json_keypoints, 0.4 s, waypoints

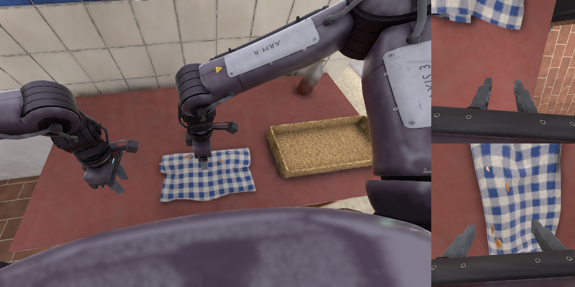R 388 0 94, 0 0 -100, -100 3 0, 92. L 313 255 102, -20 0 -98, -98 -2 20, 36. Base. Camera 123 -7 595, 51 -7 -86, -13 -99 0
{"right": {"points": [388.3, -0.1, 214.4, 444.3, -1.8, 94.4, 332.5, 1.4, 94.3]}, "left": {"points": [337.4, 255.2, 219.0, 285.5, 254.5, 107.2, 340.7, 255.5, 95.8]}, "base": [0.0, 0.0, 0.000]}

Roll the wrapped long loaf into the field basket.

{"right": {"points": [388.5, 0.0, 174.8, 444.4, -1.8, 54.8, 332.6, 1.4, 54.8]}, "left": {"points": [337.5, 255.2, 219.0, 285.6, 254.5, 107.2, 340.7, 255.4, 95.8]}}
